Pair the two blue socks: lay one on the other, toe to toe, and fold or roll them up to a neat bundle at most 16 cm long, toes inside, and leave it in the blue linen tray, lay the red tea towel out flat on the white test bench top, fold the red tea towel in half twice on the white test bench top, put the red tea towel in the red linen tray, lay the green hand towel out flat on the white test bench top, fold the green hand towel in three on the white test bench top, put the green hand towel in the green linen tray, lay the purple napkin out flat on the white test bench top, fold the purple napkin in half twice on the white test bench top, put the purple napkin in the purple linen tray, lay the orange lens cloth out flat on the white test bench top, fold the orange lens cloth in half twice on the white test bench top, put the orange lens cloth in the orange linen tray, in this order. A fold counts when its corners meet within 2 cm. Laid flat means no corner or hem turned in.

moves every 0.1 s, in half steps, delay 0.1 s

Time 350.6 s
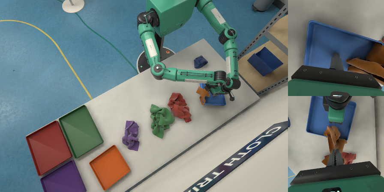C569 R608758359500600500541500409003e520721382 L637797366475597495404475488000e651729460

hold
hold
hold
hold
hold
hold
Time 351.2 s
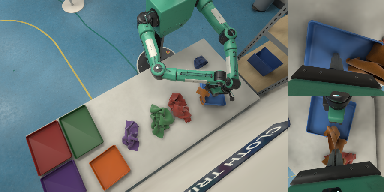C569 R608758359500600500541500409003e520721382 L637797366475597495404475488000e651729460

hold
hold
hold
hold
hold
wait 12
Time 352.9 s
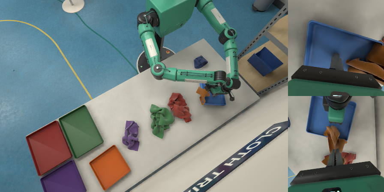C569 R608758359500600500541500409003e520721382 L637797366475597495404475488000e651729460

hold
hold
hold
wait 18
R502486500
R504494502
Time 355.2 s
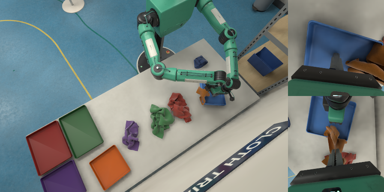C569 R608758359500600500541500409003e520721382 L637797366475597495404475488000e651729460

R506504504
R510512504
R512518506
R512522506
R512530508
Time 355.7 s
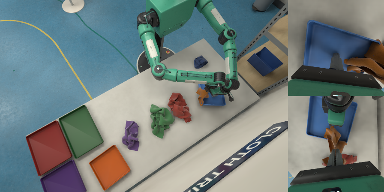C569 R610764360500600500541500409003e521724383 L637799366476597496404476488000e651730460

R512530508
R510528508
R510526508
R510530510
R510530510
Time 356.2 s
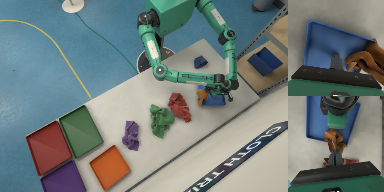C569 R613772361500600500541500409003e523728384 L638802366477597496404476488000e651731461

R510532510
R510532512e514514508
R512536514e514512508
R512534514
R512532514
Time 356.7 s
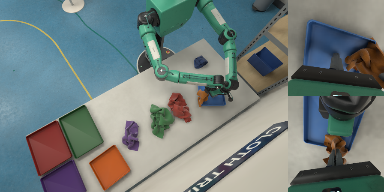C569 R616781364500600500541500409003e525731385 L638802366477597495403477488000e651731461

R512528512
R510524512
R506516508
R502506504
hold
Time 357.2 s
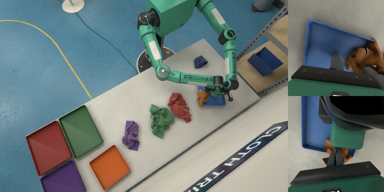C569 R619788366500600500541500409003e528735387 L638802366477597495403477488000e651731461

hold
hold
hold
hold
R500496502500500500520
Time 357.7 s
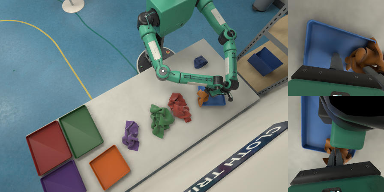C569 R619787366500600500541500409003e528735387 L638802366477597495403477488000e651731461

R500494502500500500539
R500492502
R500492502500500500529
R500492502
R498490500500500500504
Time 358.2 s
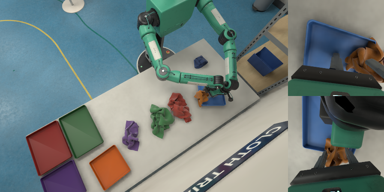C569 R619786366500600500541500409060e528735387 L638802366477597495403477488000e651731461

R492478498
R486466496500500500506
R478456492500502498500
R472456492502506496500
R466472490504512490500
